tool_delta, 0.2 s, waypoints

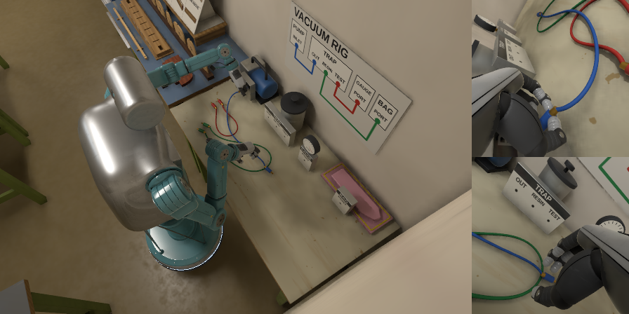R -22 1076 605, 6 100 4, 87 -7 49, 34, tips 15 23 124, 21 71 125, 4 71 125. L -40 1145 1026, 16 98 10, -51 0 86, 3, tips 19 -34 106, 20 -58 107, 6 -45 63. Base. Camera 1179, -5 87 49, 100 6 0

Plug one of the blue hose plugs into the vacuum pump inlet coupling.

R500501501500500500500t500500500i500500500m500500500 L496500500500500500497t500484492i501515491m500500500 B500500500
